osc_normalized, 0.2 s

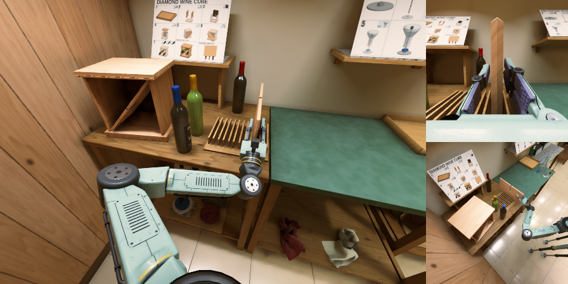R 744 -236 172, 86 -34 37, -37 -93 0, 28. Base. Camera 242 -10 507, 77 -9 -63, -11 -99 0

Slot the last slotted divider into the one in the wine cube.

[0.037, -0.017, -0.007, -0.019, -0.062, 0.000, 0.54, 0.000, 0.000, 0.000]
